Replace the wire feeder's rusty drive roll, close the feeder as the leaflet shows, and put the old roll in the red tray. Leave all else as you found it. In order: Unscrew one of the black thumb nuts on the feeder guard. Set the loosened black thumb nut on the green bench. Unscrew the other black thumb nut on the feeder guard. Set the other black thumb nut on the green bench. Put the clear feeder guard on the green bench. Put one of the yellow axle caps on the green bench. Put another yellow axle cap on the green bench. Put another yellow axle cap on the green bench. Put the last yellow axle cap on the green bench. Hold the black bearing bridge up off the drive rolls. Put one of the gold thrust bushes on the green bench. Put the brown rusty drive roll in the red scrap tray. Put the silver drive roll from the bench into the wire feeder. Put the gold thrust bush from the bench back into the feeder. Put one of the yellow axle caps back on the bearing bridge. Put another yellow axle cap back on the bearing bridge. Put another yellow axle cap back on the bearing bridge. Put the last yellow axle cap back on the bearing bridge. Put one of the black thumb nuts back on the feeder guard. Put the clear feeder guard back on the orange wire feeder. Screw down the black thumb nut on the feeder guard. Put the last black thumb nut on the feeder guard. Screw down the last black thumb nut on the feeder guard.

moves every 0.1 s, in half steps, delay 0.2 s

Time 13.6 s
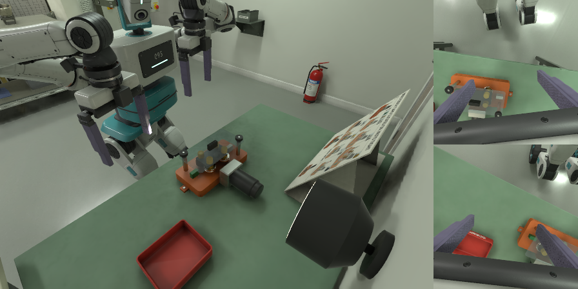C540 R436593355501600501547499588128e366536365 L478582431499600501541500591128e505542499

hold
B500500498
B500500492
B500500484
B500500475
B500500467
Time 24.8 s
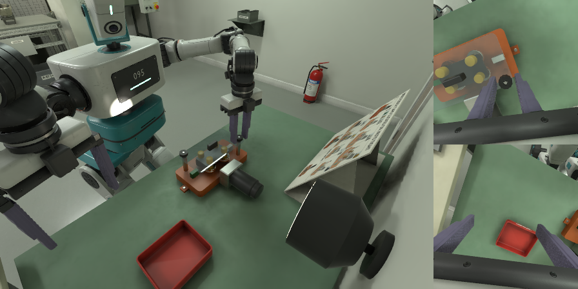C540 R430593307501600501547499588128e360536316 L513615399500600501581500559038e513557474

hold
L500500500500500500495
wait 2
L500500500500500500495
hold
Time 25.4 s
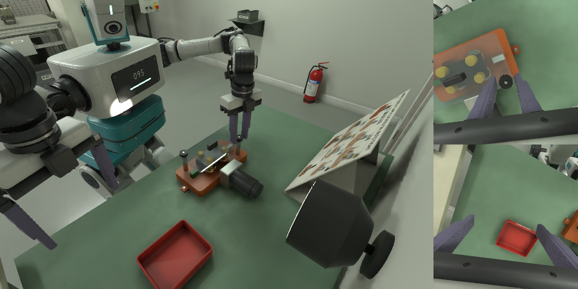C540 R430593307501600501547499588128e360536316 L513615399500600501581500559033e513557474

L500500500500500502495
hold
L500500500500500500495
hold
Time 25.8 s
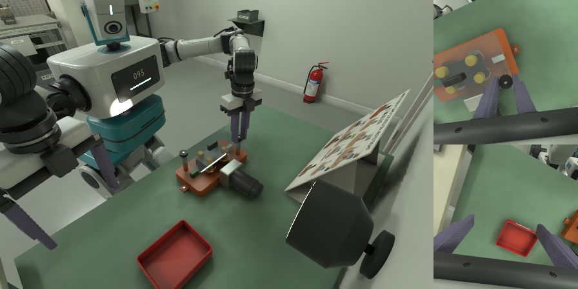C540 R430593307501600501547499588128e360536316 L513615399499600502581500559027e512557474

L500500500500500500504
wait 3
L500500500500492500500
L500500500500474500500
L500500500500462500500
L500500500500460500500
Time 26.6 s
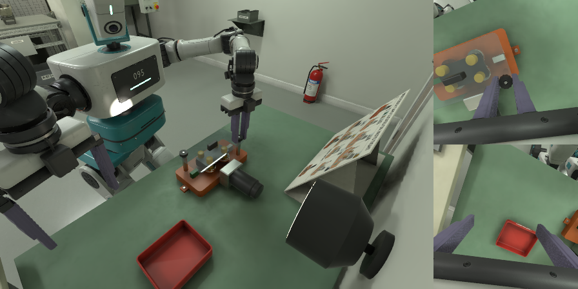C540 R430593307501600501547499588128e360536316 L513615399499600501575500566026e512557474

L500500500500460500500
L500500500500460500500
L500500500500460500500
L500500500500460500500
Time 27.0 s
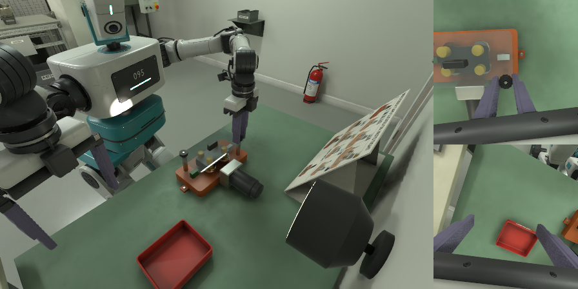C540 R430593307501600501547499588128e360536316 L513615398498600501551500586026e512557474

L500500500500460500500
L500500500500460500500
L500500500500462500500
L500500500500462500500
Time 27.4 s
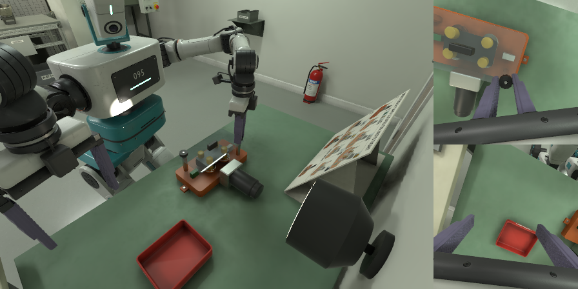C540 R430593307501600501547499588128e360536316 L514615398498600500522500597026e512556474

L500500500500460500500
L500500500500462500500
L500500500500478500500
hold
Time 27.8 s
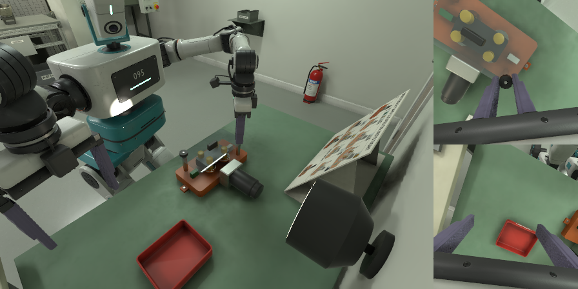C540 R430593307501600501547499588128e360536316 L514615397498600500493500600026e512556474

hold
L500500500500492500500
L500500500500454500500
L500500500500414500500
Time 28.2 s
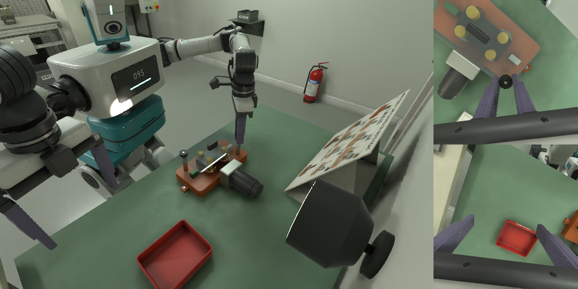C540 R430593307501600501547499588128e360536316 L514615397498600500487500599026e512556474

L500500500500396500500
L500500500500392500500
L500500500500392500500
L500500500500392500500
